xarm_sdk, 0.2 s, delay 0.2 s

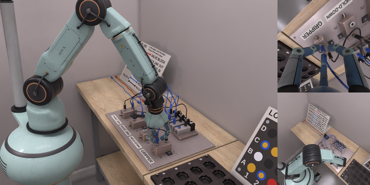R 335 -288 83, 16 11 -98, 95 25 18, 26, tips 0 -21 146, 18 11 146, -18 11 147. Camera -279 -1015 755, 53 73 -44, 81 -59 -2
arm.set_servo_cartesian([335.3, -288.1, 82.5, 169.5, -4.0, 105.3])
arm.set_gripper_position(153)
arm.move_thumb(0.0, -20.7, 146.4)
arm.move_index(17.9, 10.6, 146.4)
arm.move_middle(-17.9, 10.7, 146.9)

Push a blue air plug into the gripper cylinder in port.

arm.set_servo_cartesian([336.4, -285.9, 80.4, 179.0, -0.7, 100.8])
arm.move_index(18.3, 10.6, 145.9)
arm.move_middle(-17.8, 10.7, 147.0)
